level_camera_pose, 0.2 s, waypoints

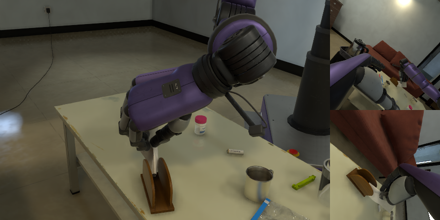R -22 416 698, -14 82 56, -97 0 -24, 0, tips 26 69 217, 36 92 217, 7 95 219, -22 96 213, -48 99 191. L 637 248 727, -91 25 33, 36 9 93, 168, tips 26 18 216, 37 -182 218, 7 -183 219, -22 -184 213, -49 -181 180. Camera 525, 2 43 90, 100 -4 0
R495604424486582556403500476000t500500500i500500500m500500500r500500500l500500500 L659562432409525533536509593168t500500500i500500500m500500500r500500500l500500500

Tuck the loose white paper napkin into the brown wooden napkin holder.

R496604420489590541403499476000t503504499i500495498
